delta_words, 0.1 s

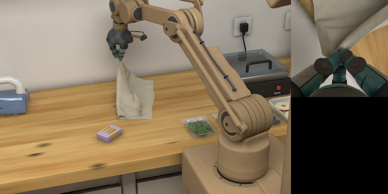R -134 725 1892, -8 99 15, -68 5 -73, 0, tips 0 -4 116, 9 5 120, -12 7 121. Camera 885, -2 44 90, 100 4 0

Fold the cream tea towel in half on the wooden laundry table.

R left 15 down 15 away 10 tipaway 1 cw 4 tipleft 2 open 10t500517484i476486476m526485474
